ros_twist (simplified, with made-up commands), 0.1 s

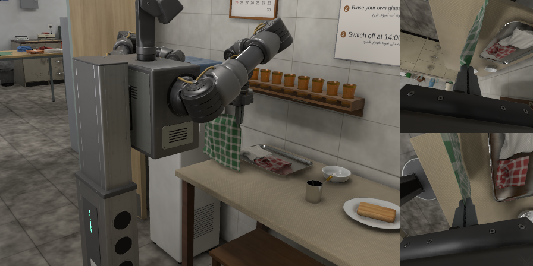R 494 3 243, 1 0 -100, 100 -1 1, 2. L 494 212 250, 0 -71 -71, 100 2 -3, 2. Base. Camera -636 -1086 689, 61 73 -31, 77 -64 2

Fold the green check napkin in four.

right_twist: {linear: {x: -0.072, y: -0.003, z: -0.049}, angular: {x: 0.00, y: 0.00, z: 0.00}}
right_gripper: {position: 0.000}
left_twist: {linear: {x: -0.072, y: 0.001, z: -0.052}, angular: {x: -0.07, y: 0.14, z: 0.16}}
left_gripper: {position: 0.001}
cmd_vel: {linear: {x: 0.000, y: 0.000}, angular: {z: 0.00}}
